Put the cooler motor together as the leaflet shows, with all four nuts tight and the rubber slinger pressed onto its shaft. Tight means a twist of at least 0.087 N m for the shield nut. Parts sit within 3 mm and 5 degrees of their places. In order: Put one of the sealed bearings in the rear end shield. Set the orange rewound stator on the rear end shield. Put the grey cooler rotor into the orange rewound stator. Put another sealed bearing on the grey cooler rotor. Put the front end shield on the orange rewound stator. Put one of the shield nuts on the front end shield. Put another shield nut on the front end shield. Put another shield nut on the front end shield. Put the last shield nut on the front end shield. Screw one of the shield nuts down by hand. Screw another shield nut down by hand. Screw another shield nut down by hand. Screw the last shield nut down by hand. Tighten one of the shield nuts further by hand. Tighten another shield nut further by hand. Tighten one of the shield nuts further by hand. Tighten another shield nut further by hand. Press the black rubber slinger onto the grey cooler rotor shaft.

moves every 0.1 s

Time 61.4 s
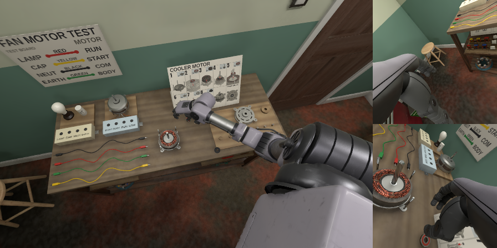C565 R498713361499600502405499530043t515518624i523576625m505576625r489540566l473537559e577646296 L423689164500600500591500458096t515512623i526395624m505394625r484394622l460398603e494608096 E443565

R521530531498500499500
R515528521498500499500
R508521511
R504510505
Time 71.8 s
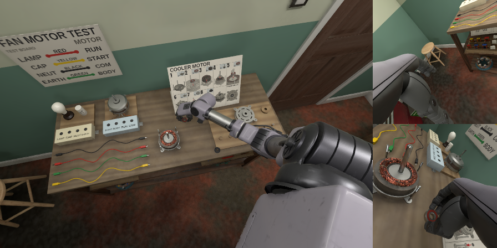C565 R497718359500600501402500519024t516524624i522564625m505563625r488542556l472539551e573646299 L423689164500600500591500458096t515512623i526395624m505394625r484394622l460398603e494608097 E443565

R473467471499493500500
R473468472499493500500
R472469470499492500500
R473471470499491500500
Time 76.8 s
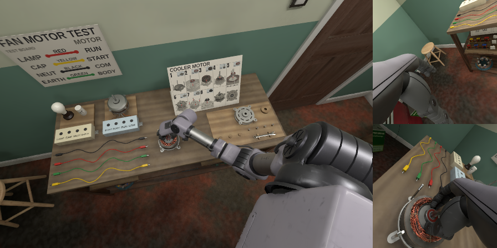C565 R476721334500600500400500496032t516523624i523570625m505569623r489541564l473538557e556652283 L423689164500600500591500458096t515512623i526395624m505394625r484394622l460398603e494608096 E443565

R498498499t499491500i500505501m500512503r500499503l500499503
R498493499i501506501m500513503
R498486499t499491501m500512503
R498478500t499493501
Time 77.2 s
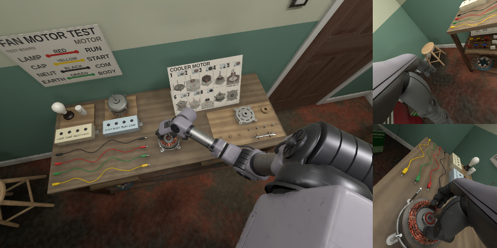C565 R476718334500600500400500496048t515515624i523575625m505580626r489540566l473538559e557652283 L423689164500600500591500458096t515512623i526395624m505394625r484394622l460398603e494608097 E443565

R500472501t500504500i500499500m500497500
R501470501t501507500i500497500m500494499
R501470500m500493499
R500471500t501502500m500498499
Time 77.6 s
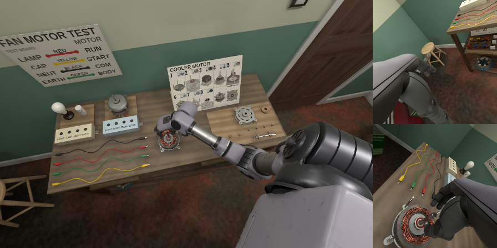C565 R476704334500600500400500496040t515519624i523573625m505576626r489540566l473538559e560652283 L423689164500600500591500458096t515512623i526395624m505394625r484394622l460398603e494608096 E443565

R505473502500501500500t500499500i500501500
R515476506500502500500t500496500i500504500m500503500
R529483511500503500500t500494500i501507500m500504500
R542491515499503500500t500494500i501507500m500504500
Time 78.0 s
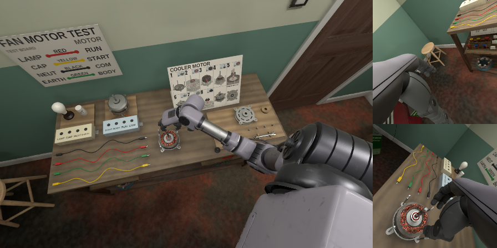C565 R485695337500600501400500500049t515515624i523578625m505579625r489540566l473538559e569650287 L423689164500600500591500458096t515512623i526395624m505394625r484394622l460398603e494608096 E443565

R549498518499503500500m500503500
R553501519500503500500i500502500
R553504518500503500500
R554507518499503500500
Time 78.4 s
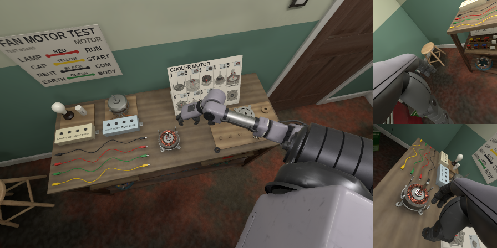C565 R507696345500600500400500504054t515512624i524581625m505581625r489540566l473538559e596637300 L423689164500600500591500458096t515512623i526395624m505394625r484394622l460398603e494608096 E443565

R552508519499503500500
R553509519500503500500
R553510518500503500500
R553511518500503500500
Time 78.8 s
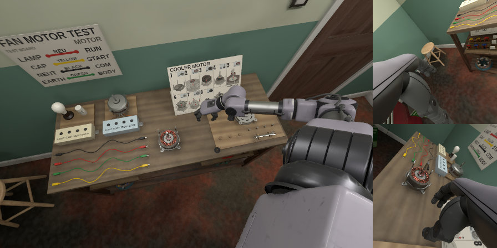C565 R527699351501600500400501508054t515512624i524581625m505581625r489540566l473538559e613614313 L423689164500600500591500458096t515512623i526395624m505394625r484394622l460398603e493608096 E443565

R550511518500503500500
R549511518500503500500
R545511516
R539510514500502500500
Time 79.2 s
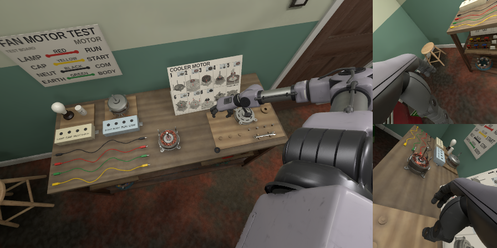C565 R550705360500600500401500512054t515512624i524581625m505581625r489540566l473538559e615596323 L423689164500600500591500458096t515512623i526395624m505394625r484394622l460398603e494608096 E443565

R534509512
R535509512499502499500
R538509513499503499500
R545510515499503500500
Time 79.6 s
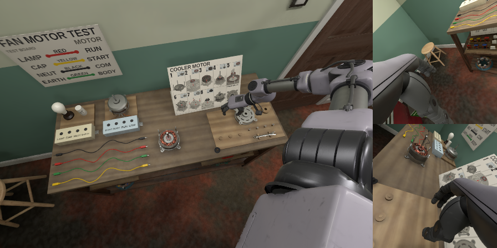C565 R566709365501600500401501516054t515512624i524581625m505581625r489540566l473538559e614593326 L423689164500600500591500458096t515512623i526395624m505394625r484394622l460398603e494608096 E443565

R550511517500503500500
R551512517500503500500
R548513515500503500500
R539511512500503500500
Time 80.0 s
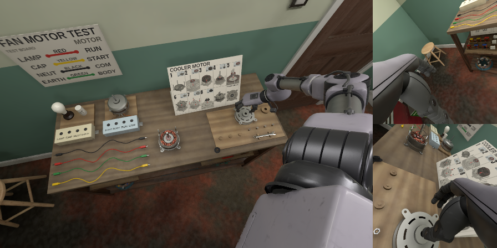C565 R587714372500600500402500520054t515512624i524581625m505581625r489540566l473538559e614600322 L423689164500600500591500458096t515512623i526395624m505394625r484394622l460398603e494608096 E443565

R528508509500503500500
R513504504
hold
hold
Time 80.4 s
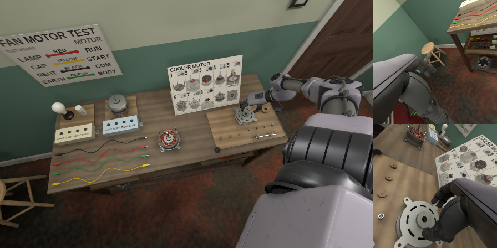C565 R592715374500600500403500523054t515512624i524581625m505581625r489540566l473538559e612605321 L423689164500600500591500458096t515512623i526395624m505394625r484394622l460398603e494608097 E443565

hold
R499507500
R498515500499500499500
R498519499
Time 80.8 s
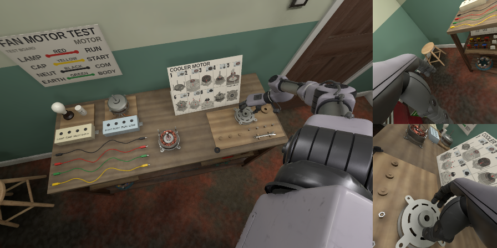C565 R591720374500600499403501522054t515512624i524581625m505581625r489540566l473538559e610609320 L423689164500600500591500458096t515512623i526395624m505394625r484394622l460398603e494608097 E443565

R499518500
R501515500
R500512500
R500508500
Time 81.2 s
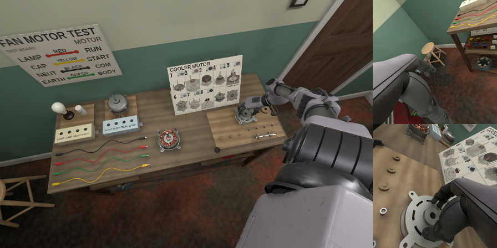C565 R592726373500600499403501522054t515512624i524581625m505581625r489540566l473538559e604617319 L423689164500600500591500458096t515512623i526395624m505394625r484394622l460398603e494608097 E443565

R499505500
hold
R500501500
hold
Rt500502500i500498500m500498500
Rt500506500i500495500m500495500
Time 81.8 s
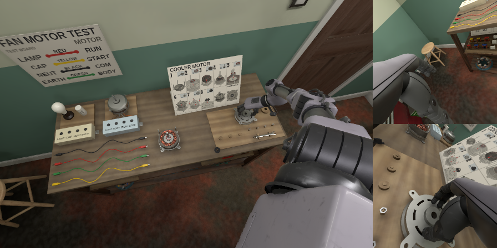C565 R591726373501600499403501522054t515512624i524581625m505581625r489540566l473538559e602618319 L423689164500600500591500458096t515512623i526395624m505394625r484394622l460398603e494608097 E443565

hold
Rt500505500i500495500m500495500
Rt500504500i500495500m500495500
Rt500504500i500495500m500495500
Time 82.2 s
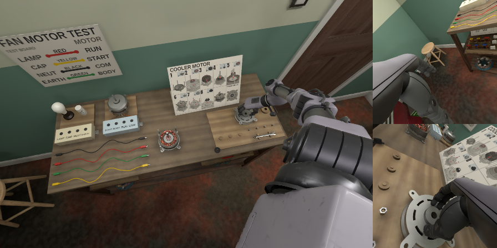C565 R591726373501600499403501522043t515518624i523576626m505576625r489540566l473538559e602618319 L423689164500600500591500458096t515512623i526395624m505394625r484394622l460398603e494608097 E443565

Rt500504500i499495500m500495500
Rt500504500i499495500m500495500
Rt500501500i499494500m500501500
Rt500505499i500497499m500498499
Rt501516496i499493498m500492497r500500498l500500498
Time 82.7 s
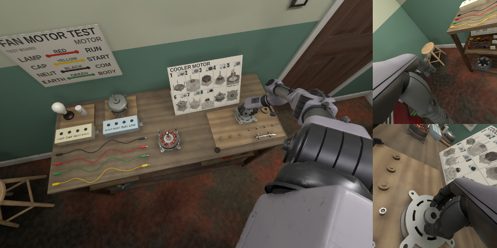C565 R591726373501600499403501523035t515521625i523571626m505572625r489540566l473538559e602618319 L423689164500600500591500458096t515512623i526395624m505394625r484394622l460398603e494608097 E443565

Rt502526493i499488497m500487496r500500497
Rt502520495i499490498m500490497l500500497
Ri499489498m500490497r500500497
Rr500500497l500500498
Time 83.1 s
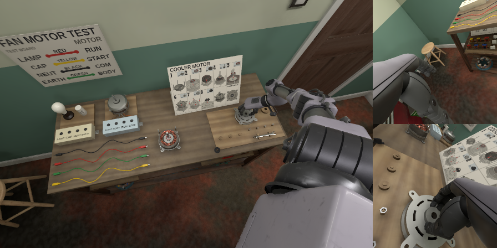C565 R591726373501600499403501523032t515523624i523570625m505571625r489540562l473538556e602618319 L423689164500600500591500458096t515512623i526395624m505394625r484394622l460398603e494608097 E443565

Rt501520495l500500498
Ri499490497r500500497l500500498
hold
Rr500501497l500501498
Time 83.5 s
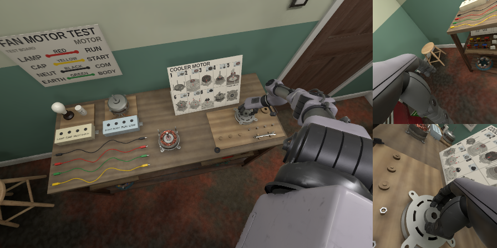C565 R591726373501600499403501523032t515523624i522569625m505571625r489540558l473538554e602618319 L423689164500600500591500458096t515512623i526395624m505394625r484394622l460398603e494608097 E443565

hold
hold
R500495501t502520495r500501499l500501498
R500490501
R501488501t502521494m500490497r500501499l500501499
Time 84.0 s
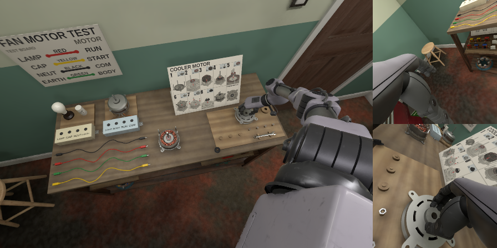C565 R591725374501600499403501523032t515523624i522569625m505571625r488542556l472539551e605616319 L423689164500600500591500458096t515512623i526395624m505394625r484394622l460398603e494608097 E443565

R498488500t502520495i499491498r500501499
R486487497t503521494i499490498l500501500
R473485493t503524493i499488497m500488496
R461482489t503527492i499487497m500487496
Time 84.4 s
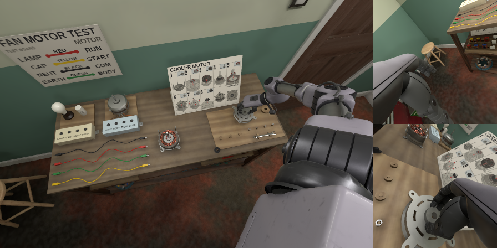C565 R586719372501600499403501523032t515523624i523570625m505571625r488543555l472540551e611608319 L423689164500600500591500458096t515512623i526395624m505394625r484394622l460398603e494608096 E443565

R453480486t503528491i499486496m500486495
R451480485
R452480485
R458483487
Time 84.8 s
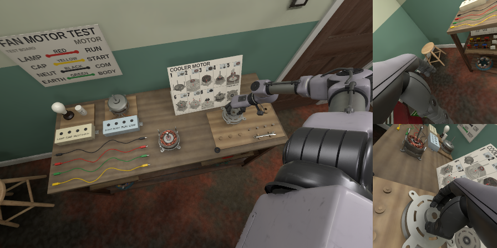C565 R569712367501600499403501523031t515524624i522569625m505571625r488543555l472540551e615596324 L423689164500600500591500458096t515512623i526395624m505394625r484394622l460398603e494608097 E443565

R463485490
R467488491500501501500
R467488491
R461486489
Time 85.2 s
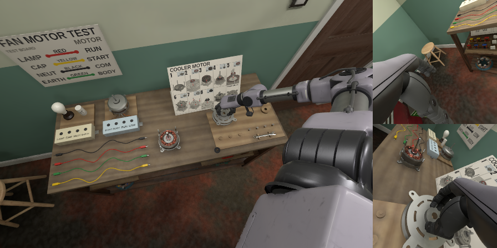C565 R551705362501600499403501523031t515524624i522569625m505571625r488543555l472540551e616597322 L423689164500600500591500458096t515512623i526395624m505394625r484394622l460398603e494608097 E443565

R455483488
R452482488
R451483487
R450483486
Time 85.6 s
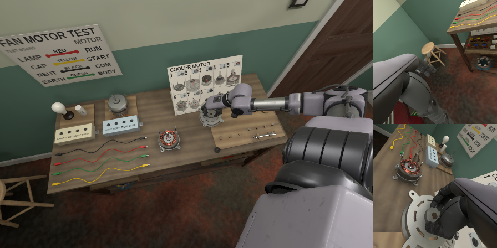C565 R531698357501600499403501523031t515524624i522569625m505571625r488543555l472540551e615609315 L423689164500600500591500458096t515512623i526395624m505394625r484394622l460398603e494608097 E443565

R449483485501501501500
R448483485
R449485485
R448486486
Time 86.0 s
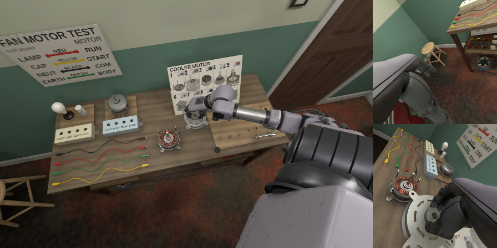C565 R510691350500600500403500524031t515524624i522569625m505571625r488543555l472540551e602630305 L423689164500600500591500458096t515512623i526395624m505394625r484394622l460398603e494608097 E443565

R447488485
R447491485
R448496485
R458504488
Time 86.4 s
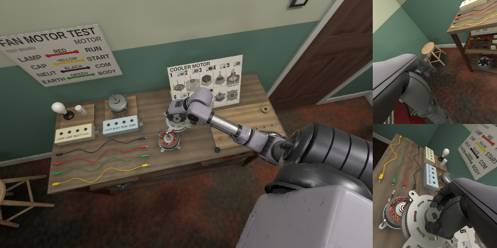C565 R487688344500600500403500524031t515524624i522569625m505571625r488543555l472540551e576648292 L423689164500600500591500458096t515512623i526395624m505394625r484394622l460398603e494608097 E443565

R471511491
R486511496
hold
hold
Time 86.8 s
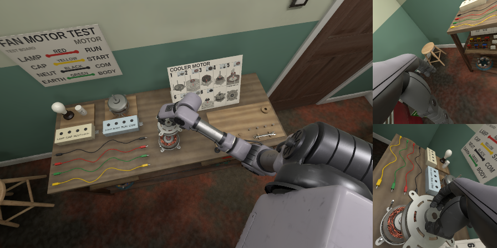C565 R479692342500600500403500524031t515524624i522569625m505571625r488543555l472540551e565651286 L423689164500600500591500458096t515512623i526395624m505394625r484394622l460398603e494608097 E443565

R500499500
hold
R498501493501502500500
R495502485502503499500
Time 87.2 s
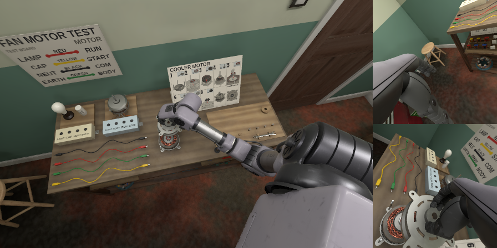C565 R479692341500600500403500525031t515524624i522569625m505571625r488543555l472540551e564651284 L423689164500600500591500458096t515512623i526395624m505394625r484394622l460398603e494608096 E443565

R493504478502503499500
R493505479503503499500
R496511486
R498519494
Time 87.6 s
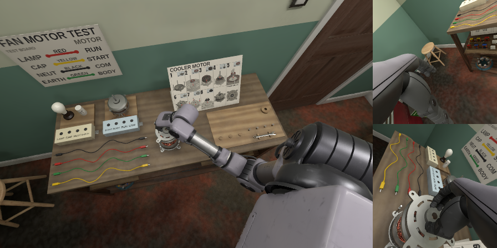C565 R477694333501600504404500529031t515524624i522569625m505571625r488543555l472540551e559653272 L423689164500600500591500458096t515512623i526395624m505394625r484394622l460398603e494608097 E443565

R499521500
R499519501
R499516500
R500512500
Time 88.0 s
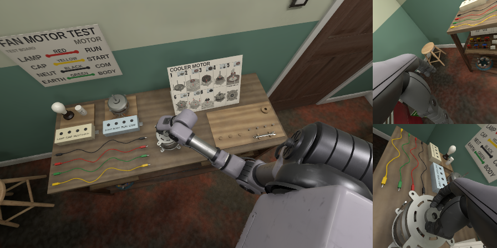C565 R476703333502600504404501529031t515524624i522569625m505571625r488543555l472540551e559654272 L423689164500600500591500458096t515512623i526395624m505394625r484394622l460398603e494608097 E443565

R500506500
hold
hold
R500504501
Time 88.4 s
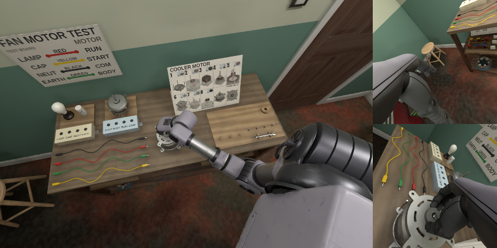C565 R476705333502600504404500529031t515524624i522569625m505571625r488543555l472540551e559654271 L423689164500600500591500458096t515512623i526395624m505394625r484394622l460398603e494608097 E443565

R501510501501500499500
R501514500
R500514500
R500512500
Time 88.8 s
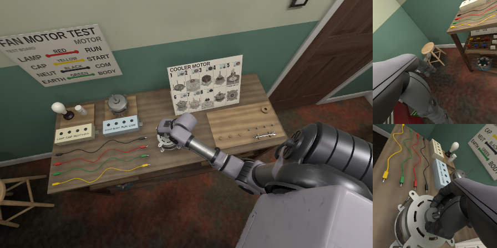C565 R476711333502600504404501529031t515524624i522569625m505571625r488543555l472540551e558654271 L423689164500600500591500458096t515512623i526395624m505394625r484394622l460398603e494608097 E443565

R500509500
R500508500
R500506500
R500504500
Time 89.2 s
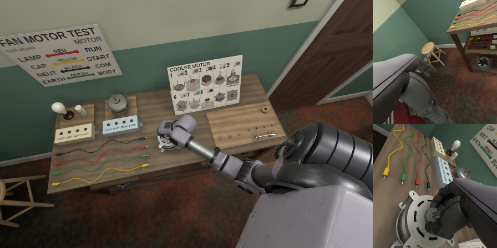C565 R476714333502600504404501529031t515524624i522569625m505571625r488543555l472540551e557654271 L423689164500600500591500458096t515512623i526395624m505394625r484394622l460398603e494608097 E443565

hold
hold
hold
hold
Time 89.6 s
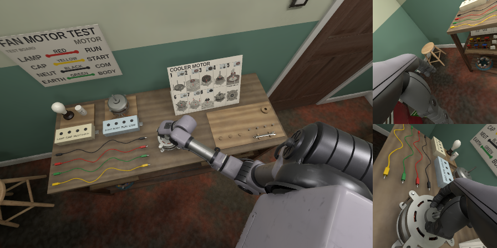C565 R476715333502600505404501529031t515524624i522569625m505571625r488543555l472540551e557654271 L423689164500600500591500458096t515512623i526395624m505394625r484394622l460398603e494608097 E443565

R500501500
R500504500
R500505500
R500505501i499488497m500485495
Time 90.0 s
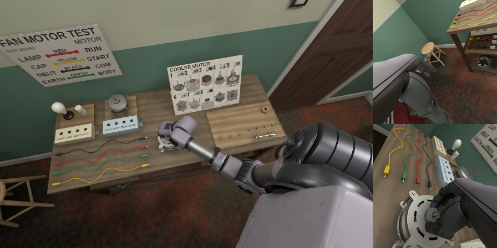C565 R476716333502600505404501529031t515524624i522568625m505571625r488543555l472540551e557654271 L423689164500600500591500458096t515512623i526395624m505394625r484394622l460398603e494608097 E443565

hold
R501503500500500500500
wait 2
Rt502514497i500494499m500492498
Rt500499500i500499500m500499500
Ri500501500m500501500
hold
Rt500501500i500502500m500501500
Rt500499500i500502500m500501500
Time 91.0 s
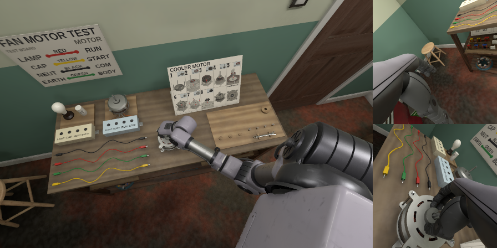C565 R476716333502600505404500529034t515521624i523570625m505572625r488543555l472540551e557654271 L423689164500600500591500458096t515512623i526395624m505394625r484394622l460398603e494608097 E443565

Rt500495500i501506500m500505500r500500501
Rt500491500i501511501m500509500r500498505l500499504
Rt500490500i501512501m500506500r500497506l501497505
R501503499t499491500i501512501r500497507l501498506
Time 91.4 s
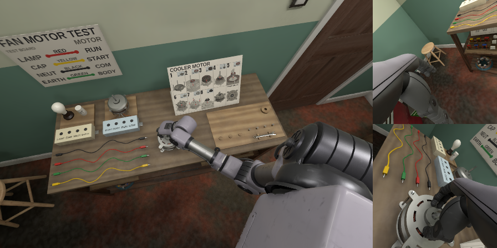C565 R476716333502600505404500529050t515513624i523576625m505580625r489540561l473538555e557654271 L423689164500600500591500458096t515512623i526395624m505394625r484394622l460398603e494608096 E443565

Rt500498500i501511500r500499505l500499504
Rt500502500i501509500r500500504l500500503
R501501499l500500502
R501496499i500502500
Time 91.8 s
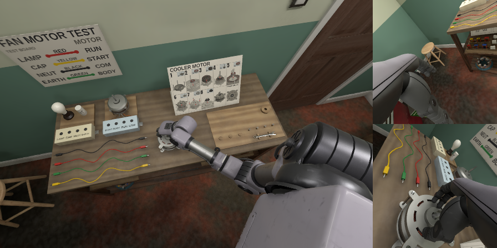C565 R476716333502600505404500529054t515513624i524585625m505580625r489540565l473538559e557654271 L423689164500600500591500458096t515512623i526395624m505394625r484394622l460398603e494608096 E443565

R500485499t500503500i500498500m500498499
R500472500t500510499i499493500m500495499r500500499l500500499
R501466500t501517498i499489500m500492498r500500497l500500497
R501464500t500498500i500498500m500502500r500500501l500500501
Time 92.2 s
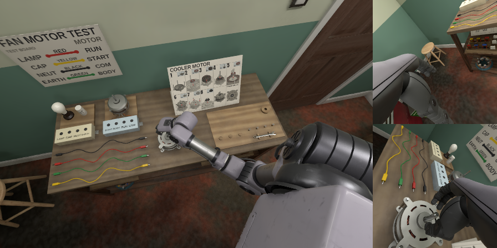C565 R477705333502600505404500529035t516525623i523577625m505574624r489540564l473538557e559654271 L423689164500600500591500458096t515512623i526395624m505394625r484394622l460398603e494608096 E443565

R500472500i500500501m500504501
R500485500i500503500l500500502
hold
hold
hold
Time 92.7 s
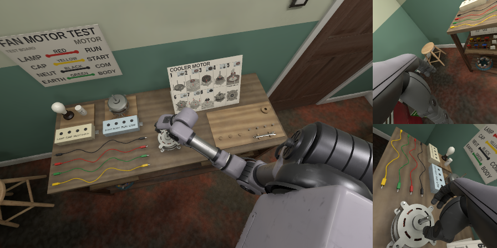C565 R477699333502600505404501529050t515515624i523580625m505579625r489540566l473538560e559654271 L423689164500600500591500458096t515512623i526395624m505394625r484394622l460398603e494608096 E443565

Rt500499501i500501501
Rt500493502i501507502m500491497
Rt500484501i502516501m500474480
Rt500480499i502521499m500467461
Rt500480497m500477456
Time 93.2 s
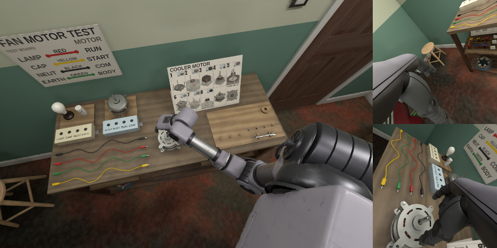C565 R477699333502600505404501529061t515497625i525600626m505548596r489540566l473538560e559654271 L423689164500600500591500458096t515512623i526395624m505394625r484394622l460398603e494608097 E443565

Ri501509498m500491471
Rm500499489
Rm500499496
hold
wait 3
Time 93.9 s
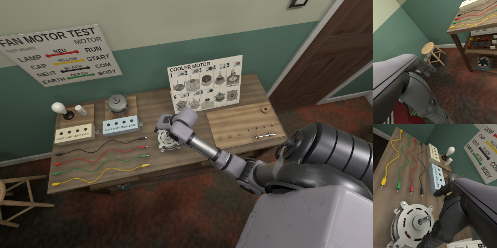C565 R477699333502600505404501529071t515487623i526604625m505543575r489540566l473538560e559654271 L423689164500600500591500458096t515512623i526395624m505394625r484394622l460398603e494608097 E443565

R513498503500498500500t500508502i500497501
R528496505499496500500t500512502i499494501
R544500508499496500500t500514501i499491501
R551506508499496500500t500512497i499490500
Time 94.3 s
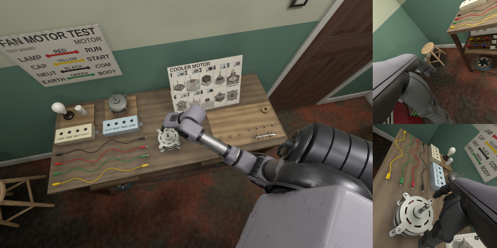C565 R487698335502600504403501525057t515499625i525598626m505543575r489540566l473538560e572652277 L423689164500600500591500458096t515512623i526395624m505394625r484394622l460398603e494608096 E443565

R554510508499495501500t500510493i499490498
R554511509499496501500t500510488i499490493
R553511509499496500500t500510487i499490489
R553512508499496500500t500510490i499491486
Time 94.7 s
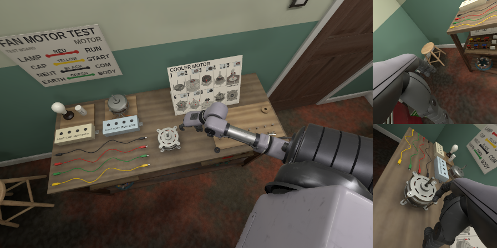C565 R510703338501600503402501519035t515513613i524583619m505543575r489540566l473538560e599639288 L423689164500600500591500458096t515512623i526395624m505394625r484394622l460398603e493608096 E443565

R552513508499496500500t500510495i499491490
R554514509499496500500t500510498i499491495
R554514509500497500500t500506500i499490499
R554515508500497500500i499490500
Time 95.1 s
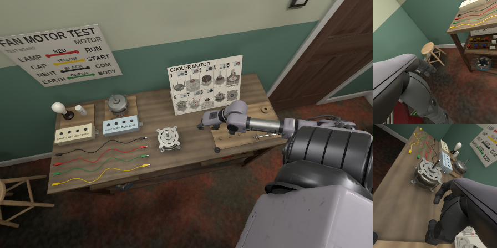C565 R533708342501600503401501513018t515524608i523571610m505543574r489540566l473538560e616620300 L423689164500600500591500458096t515512623i526395624m505394625r484394622l460398603e494608096 E443565

R552515507499496500500i499495500
R552515508499496500500i499496500
R546512508499497500500
R540511506499498500500t500502500
